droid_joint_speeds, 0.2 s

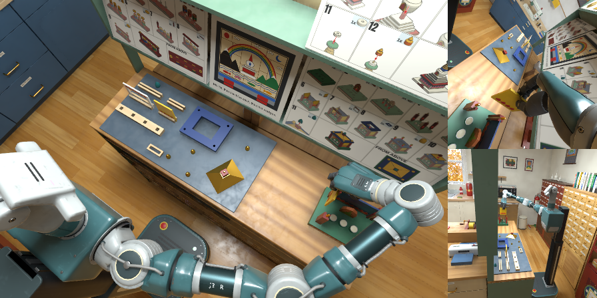R joints 97 69 -77 51 123 -106 -101, 511 -482 259, 21 6 -97, -3 100 6, 1, tips 15 37 124, 24 53 126, 7 53 125, -10 43 56, -22 42 51. Torso joints 697. Base. Camera 183 -367 1027, 30 26 -92, 57 -82 -5

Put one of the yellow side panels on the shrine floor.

[0.00, -0.14, 0.02, -0.50, -0.13, -0.21, -0.37, 1.00, 0.000, 0.000, 0.000, 0.000, 0.000, 0.000, 0.000, 0.000, 0.000, 0.000, 0.000, 0.000, 0.000, 0.000, 0.000, 0.000, 0.000, 0.000, 0.00]
